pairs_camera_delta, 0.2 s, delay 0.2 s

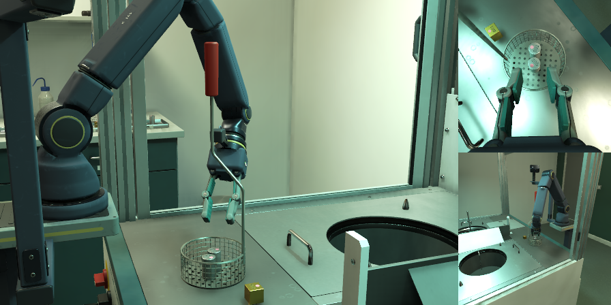R -20 117 949, -16 87 -46, -97 -5 23, 34. Camera 425, 0 -98 -22

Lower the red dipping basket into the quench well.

position x=-8 y=-51 z=-4 rotation rx=-3.7 ry=-8.4 rz=-1.1 grip=+22
